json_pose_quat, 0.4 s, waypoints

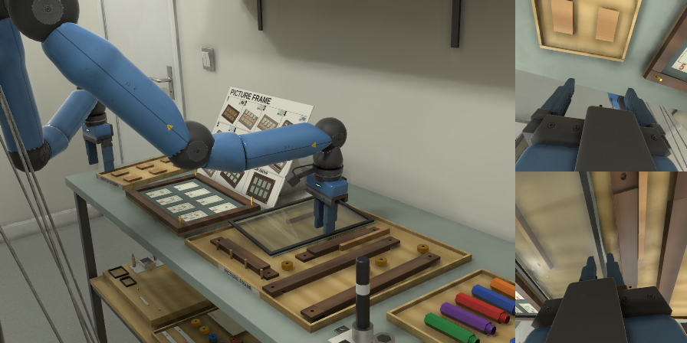R 625 -280 894, 0 10 -99, -2 -99 -10, 22. L 347 429 939, 0 0 -100, 11 -99 0, 94. Base. Camera -209 -1311 1470, 51 80 -31, 83 -55 -5
{"right": {"position": [0.625, -0.280, 0.894], "rotation": [0.052, -0.999, 0.009, 0.001], "gripper": 0.022}, "left": {"position": [0.347, 0.429, 0.939], "rotation": [0.000, -0.998, -0.055, 0.000], "gripper": 0.094}, "base": [0.000, 0.000, 0.000]}

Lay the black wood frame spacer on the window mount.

{"right": {"position": [0.624, -0.280, 0.892], "rotation": [0.050, -0.999, 0.009, -0.001]}, "left": {"position": [0.346, 0.430, 0.939]}}
